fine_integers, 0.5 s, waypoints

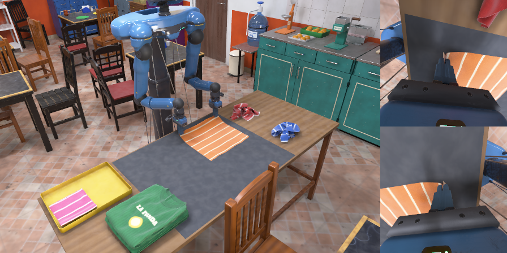R 311 -140 850, 4 0 -100, -100 0 -4, 2. L 312 191 851, 4 0 -100, 100 0 4, 2. Base. Camera 1606 -1106 1981, -64 52 -56, 65 76 -3
31140,-13980,85022,-21979,22009,-454,214,31172,19083,85093,21991,22026,432,216,0,0,0

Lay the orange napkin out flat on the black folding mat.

30635,-13931,84040,-22922,22947,1778,22,30643,18990,84035,22946,22975,-1791,126,2,-13,-3
